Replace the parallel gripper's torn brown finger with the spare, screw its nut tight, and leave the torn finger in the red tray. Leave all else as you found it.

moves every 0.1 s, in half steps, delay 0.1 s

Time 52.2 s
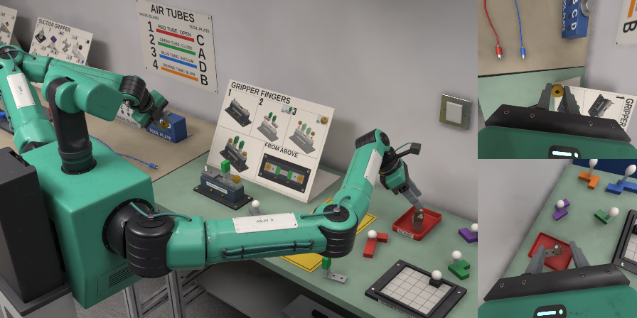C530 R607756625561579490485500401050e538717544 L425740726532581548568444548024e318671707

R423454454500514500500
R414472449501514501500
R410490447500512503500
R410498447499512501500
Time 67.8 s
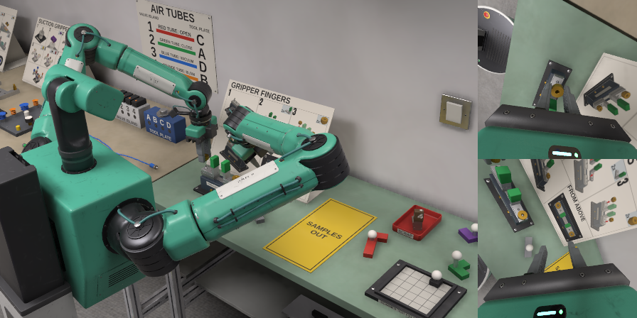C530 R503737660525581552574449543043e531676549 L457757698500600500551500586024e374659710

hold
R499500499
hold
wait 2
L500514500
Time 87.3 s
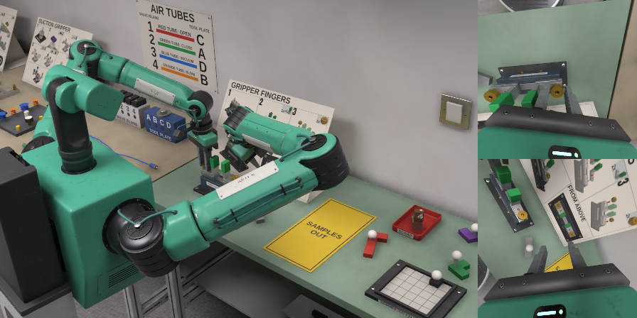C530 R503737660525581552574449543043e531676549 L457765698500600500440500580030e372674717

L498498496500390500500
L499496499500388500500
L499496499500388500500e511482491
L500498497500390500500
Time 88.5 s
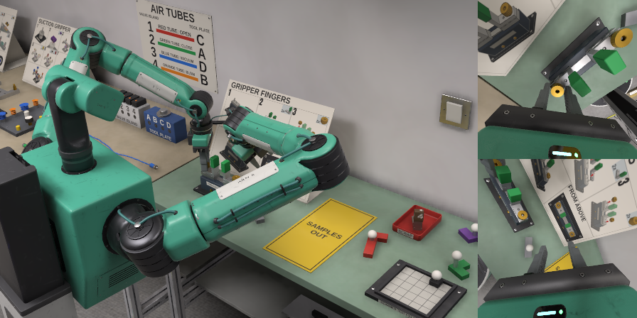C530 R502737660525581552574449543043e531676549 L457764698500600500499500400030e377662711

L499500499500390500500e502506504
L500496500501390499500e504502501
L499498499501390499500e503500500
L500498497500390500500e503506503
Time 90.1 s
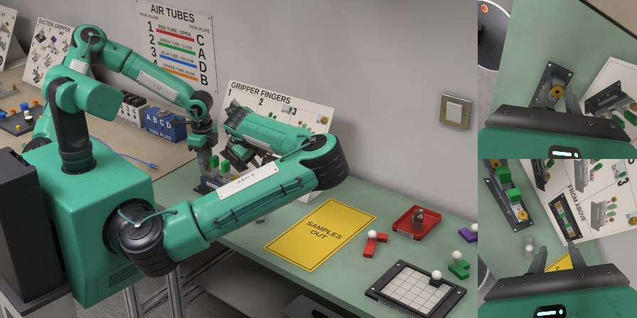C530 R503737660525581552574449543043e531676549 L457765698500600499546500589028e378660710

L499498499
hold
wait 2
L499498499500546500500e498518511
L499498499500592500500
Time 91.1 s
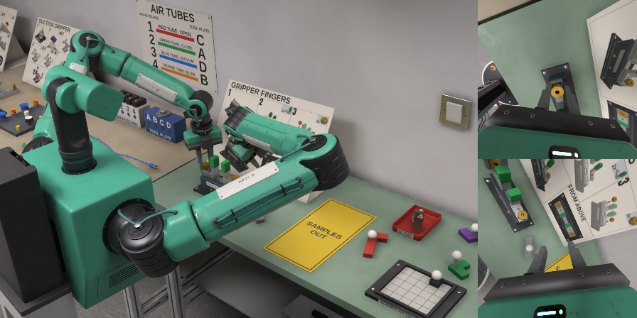C530 R503737660525581552574449543043e531676549 L457765698500600499597500524024e375666713

L497498497500610500500e496528513
L497498497500610500500
L497498497500610500500e498528511
L497498497500610500500
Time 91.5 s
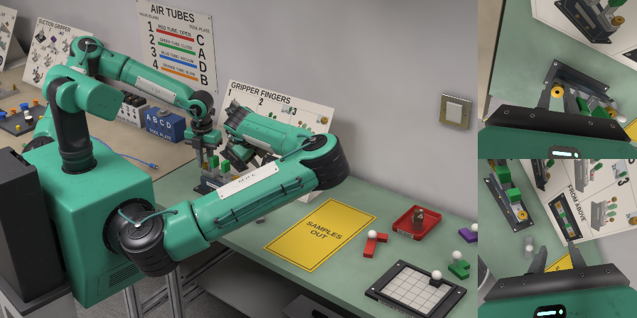C530 R503737660525581552574449543043e531676549 L457765698500600499584500445024e373671716

L497498497500612500500
L497498497500612500500
L497498497500610500500e507500498
L497498497500610500500
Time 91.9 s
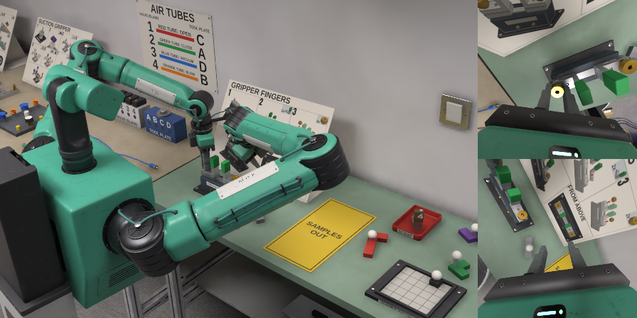C530 R503737660525581552574449543043e531676549 L457765698500600499516499401024e373674717

L497498497500610500500
L497498497500610500500e504504501
L496498499500610500500e506494497
L496498499500610500500
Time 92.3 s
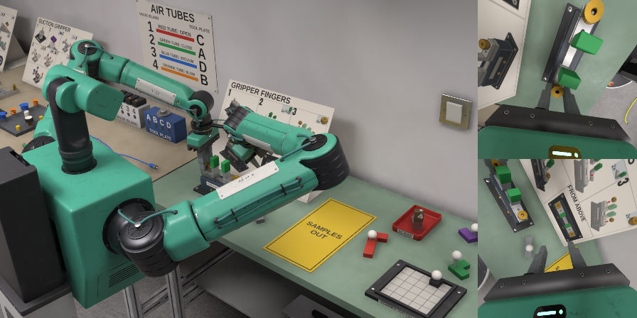C530 R503737660525581552574449543043e531676549 L457765698500600499439499421024e373674717

L496498499500610500500
L496498499500610500500e506500500
L497498500500610500500
L499498499500610500500
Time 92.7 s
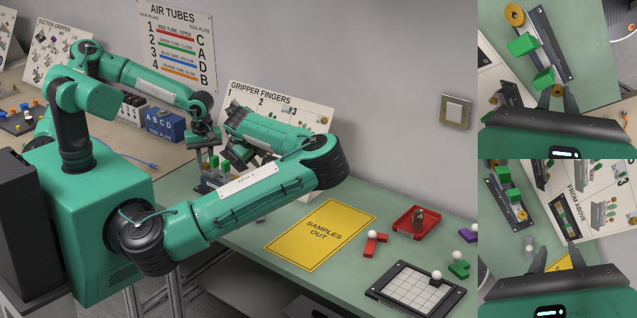C530 R503737660525581552574449543043e531676549 L457765698500600499400500492024e373674717

L499498499500610500500
L499498499500610500500e506494497
L499498499501610499500
L499498499501610499500
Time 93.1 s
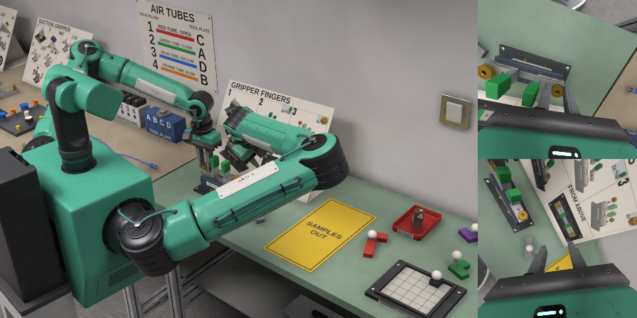C530 R502737660525581552574449543043e531676549 L457765698500600500426500568024e373674717

L499498499500610500500
L499498499500604500510e500518506
L499498499500566500506
hold
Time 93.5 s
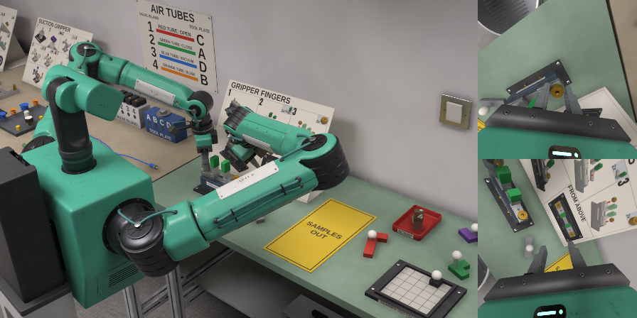C530 R502737660525581552574449543043e531676549 L457765698500600500494500600032e372676718

hold
L500498497500492500500
L500498497500454500500
L500498497500414500500e508492497
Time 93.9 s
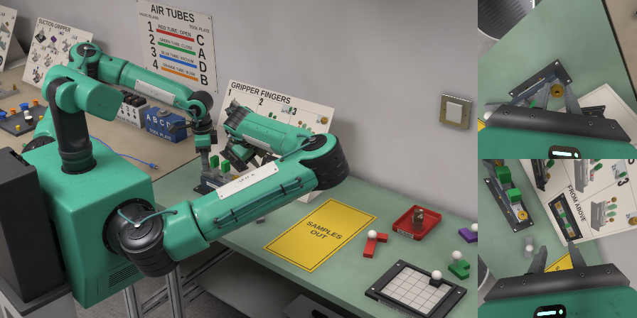C530 R503737660525581552574449543043e531676549 L457765698500600499491501600030e372676718

L499498499500394500500
L499498499500390500500e510486492
L499498499500390500500
L499498499500390500500e511484491
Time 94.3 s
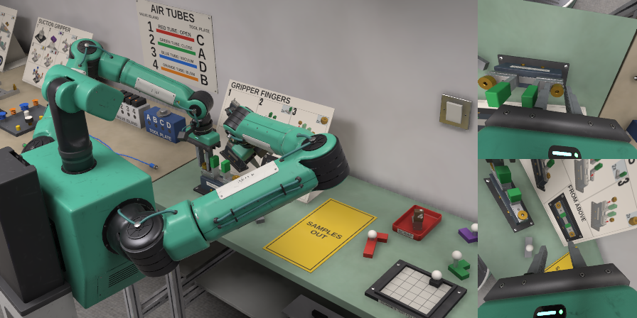C530 R502737660525581552574449543043e531676549 L457765698500600499424500565030e373673717

L499496499500390500500
L500498497500390500500e512484492
L500498497500390500500
L499498499501390499500e512482490
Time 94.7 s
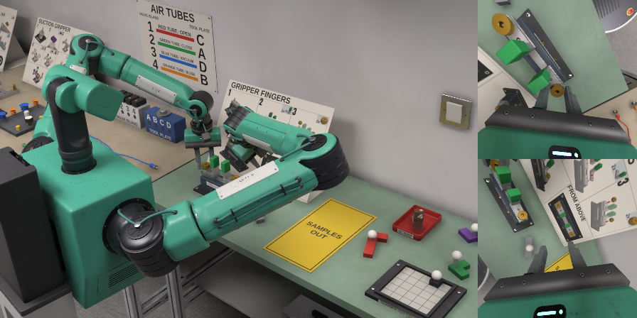C530 R503737660525581552574449543043e531676549 L457765698500600499401500488030e374669715

L499498499501390499500
L499498499500390500500
L500498497500390500500e510494495
L500496497500390500500e503506503
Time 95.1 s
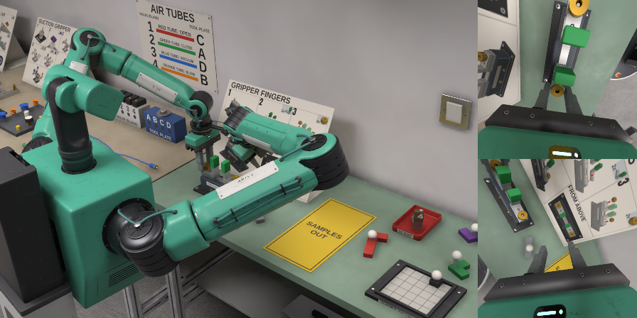C530 R502737660525581552574449543043e531676549 L457765698500600500442499419030e377663712

L499498499500390500500
L499498499500390500500e503502500
L500498497501390499500e501504501
L499500499500390500500e503506503
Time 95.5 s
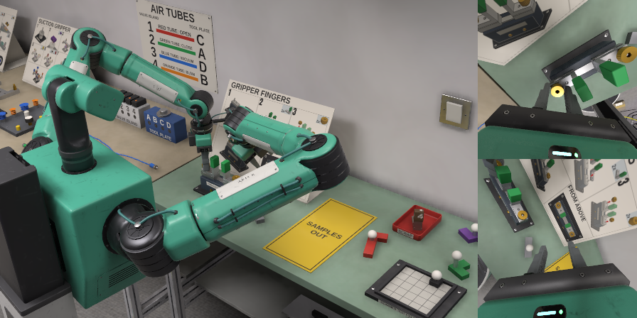C530 R503737660525581552574449543043e531676549 L457765698500600499520499402030e377663711

L499496499500390500500e504504501
L499498499500390500500e504500498
L499498499501390499500e501504501
L500498497501390499500e506500500
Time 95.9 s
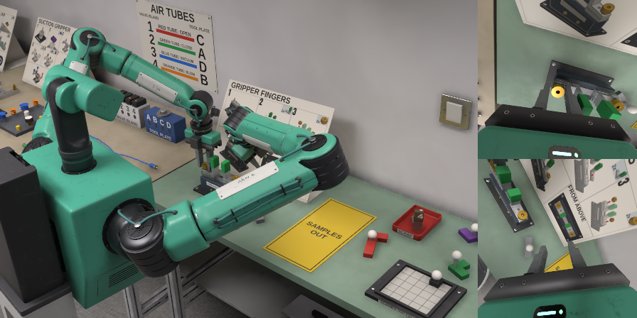C530 R503737660525581552574449543043e531676549 L457765698500600499590500457030e376663711

L499498499500390500500e504508504
L500498497500390500500e506502500
L499500499500390500500e504506501
L500496497500390500500e504504501
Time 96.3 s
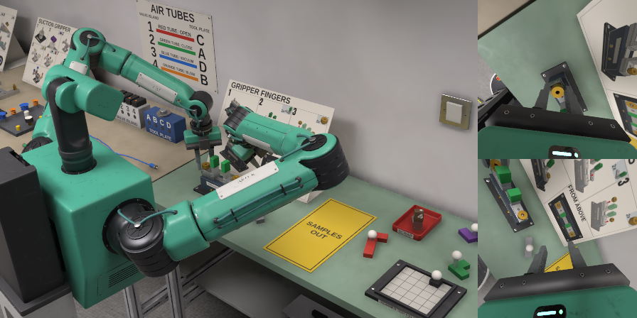C530 R503737660525581552574449543043e531676549 L457765698500600500596500528030e376663712

L499498499500390500500
L499498499500396500500e514482488
L500498497500434500500
L500498497
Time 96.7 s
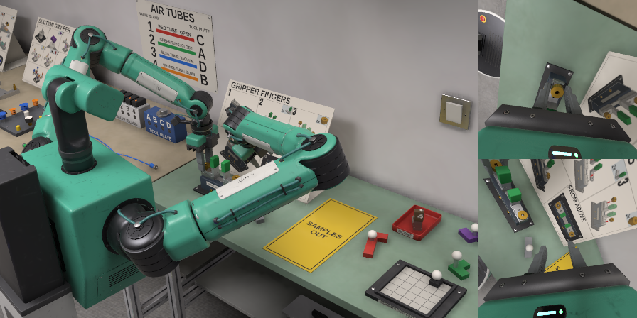C530 R503737660525581552574449543043e531676549 L457765698500600500550500587030e378661710

hold
L497498500500500500470
hold
hold
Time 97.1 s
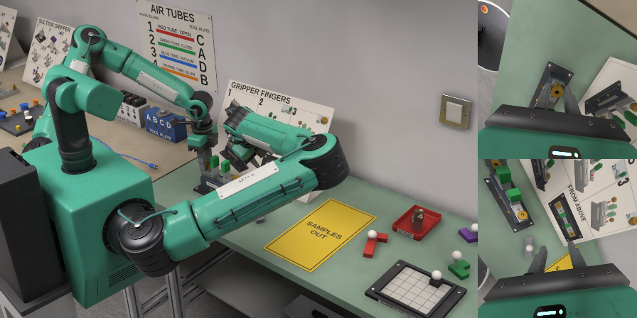C530 R503737660525581552574449543043e531676549 L457765698500600499546500589024e378660710

hold
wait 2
L499498499500542500500
L500498497500584500500
L500498497500598500500e492530517
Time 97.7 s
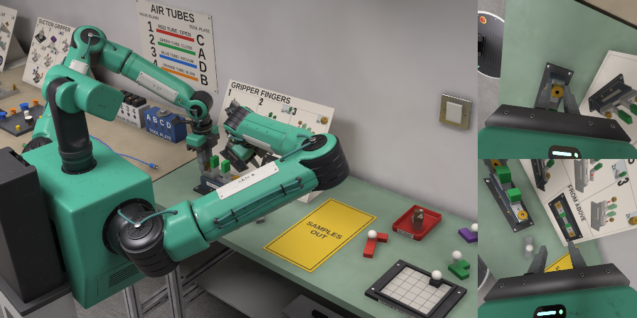C530 R503737660525581552574449543043e531676549 L457765698500600499564500577024e377661710

L500498497500598500500
L500498497500600500500
L498498496500600500500e495526514
L498498496500598500500
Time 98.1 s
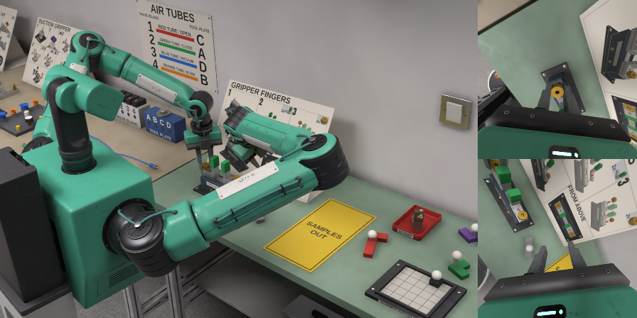C530 R503737660525581552574449543043e531676549 L457765698500600500599500513024e375666713

L498498496500598500500e495526512
L498498496500600500500
L497498497500600500500
L497498497500600500500e499522510
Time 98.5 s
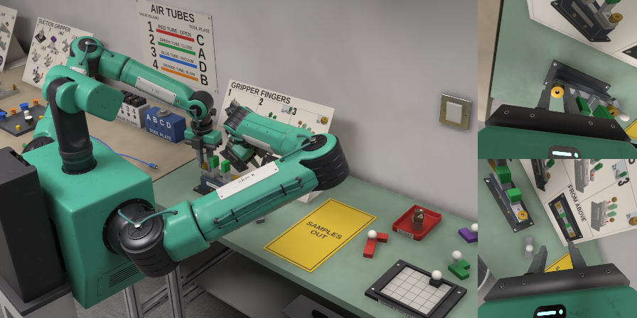C530 R503737660525581552574449543043e531676549 L457765698500600500582500443024e374671716

L497498497500600500500
L497498497500598500500e500522508
L497498497500598500500e504506501
L497498497501600501500
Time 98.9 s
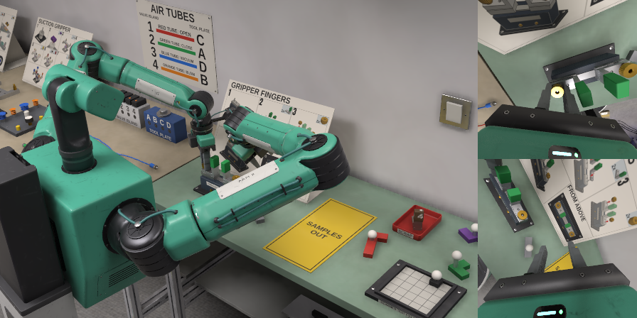C530 R503737660525581552574449543043e531676549 L457765698500600499522499402024e373675717

L497498497501598501500
L497498497500584500500
L499498499500572500500
L500498497500566500500
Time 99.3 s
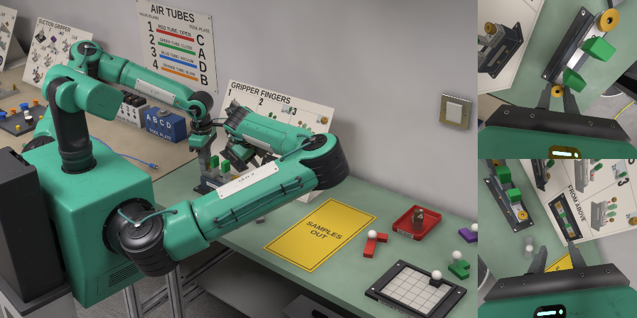C530 R502737660525581552574449543043e531676549 L457765698500600500458500409023e372675717

L500498497500566500500e511490494
L498498496500566500500
L498498496500564500500
L497498497500564500500
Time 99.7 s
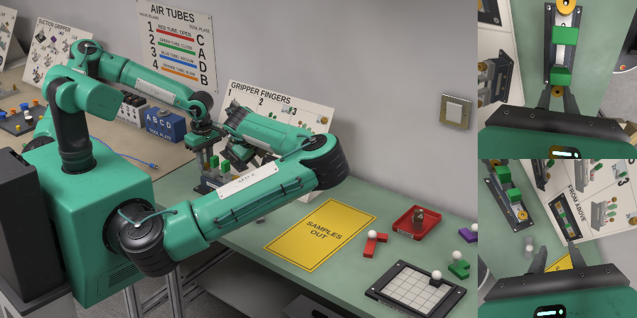C530 R503737660525581552574449543043e531676549 L457765698500600500421500439024e373673717

L497498497500564500500
L498498496500564500500
L498498496501564501500e506500500
L497498497501564501500e510490495
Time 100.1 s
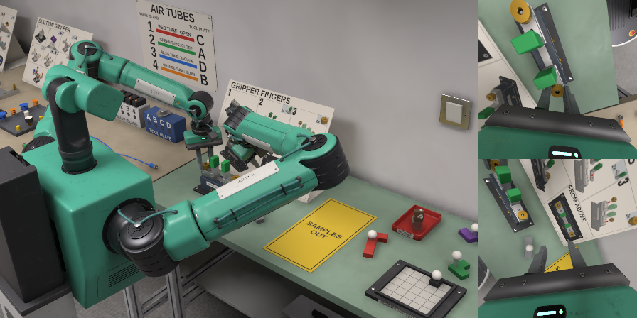C530 R503737660525581552574449543043e531676549 L457765698500600500402500480024e372675717

L499498499500560500500
L499498499500540500500
hold
hold
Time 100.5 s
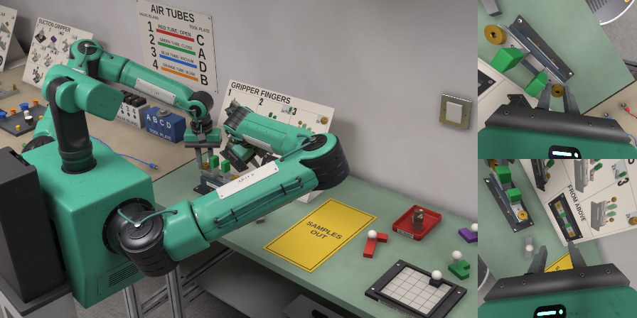C530 R503737660525581552574449543043e531676549 L457765698500600500401500514024e373673717

L497498497500502500510
L497498497500502500507
hold
hold
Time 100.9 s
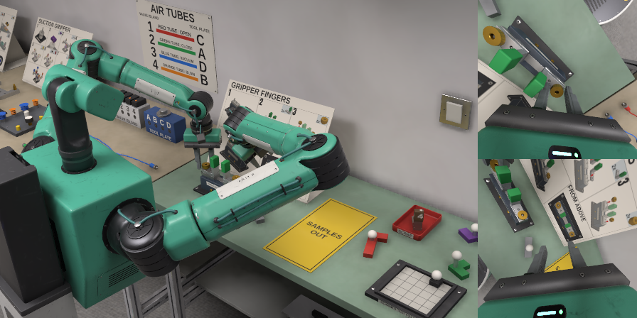C530 R503737660525581552574449543043e531676549 L457765698500600500401500515031e373674717

L501494499
L500476497
L500452497
L497428497
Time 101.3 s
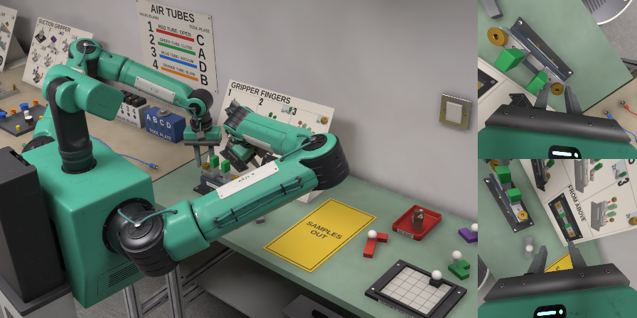C530 R503737660525581552574449543043e531676549 L457762698500600500401500515031e372673717

L496414499501500499539
L483428506505494494500e463478493
L468452514511488488500e445490498
L459472522516484482500e432496500
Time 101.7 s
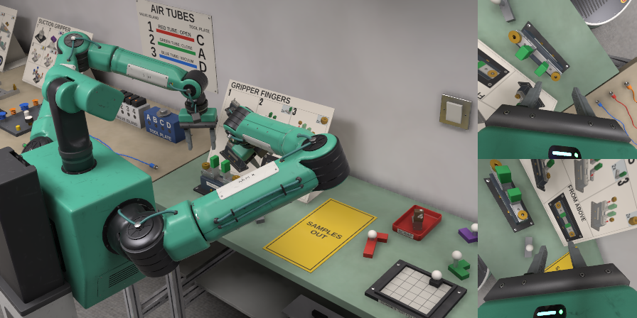C530 R503737660525581552574449543043e531676549 L455747699504600503401503512070e366666715

L453480525519484479500e425500499
L450482525519482479500e422508499
L452482526519482479500e423514498
L453484525520482481500e426518498
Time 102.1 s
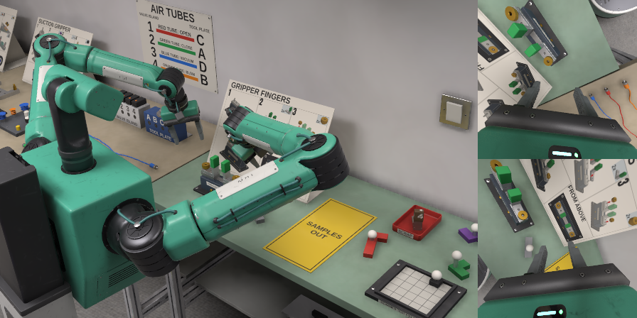C530 R502737660525581552574449543043e531676549 L445742704518597517402518500070e349667714

L453484525522482479500
L450482525520482478500
L450480525519482479500
L450482525519482479500
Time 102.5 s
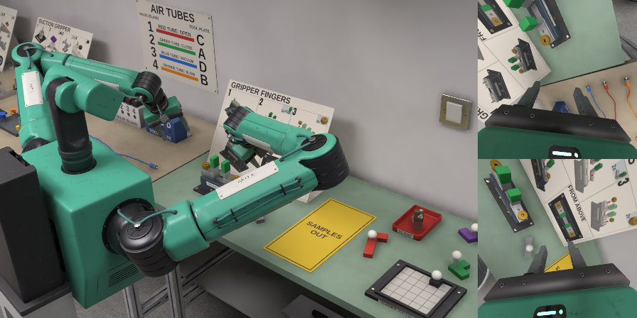C530 R502737660525581552574449543043e531676549 L434739710529589534406534491070e331672713

L456484522518484481500
L472488513511490488500
hold
L500498497
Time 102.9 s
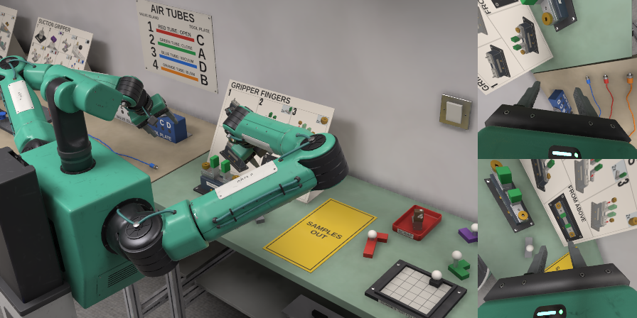C530 R502737660525581552574449543043e531676549 L427736714536582546412546487070e318681711

hold
hold
hold
hold
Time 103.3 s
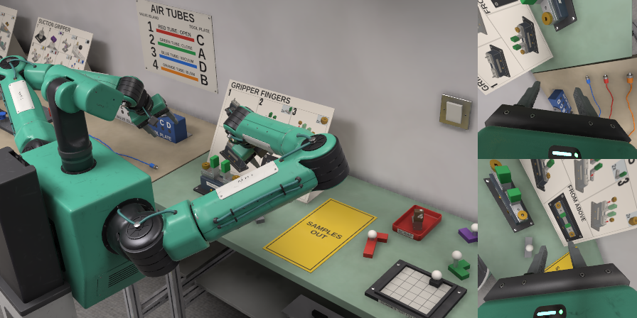C530 R502737660525581552574449543043e531676549 L427736714535582546412545487070e318681711

hold
hold
hold
hold
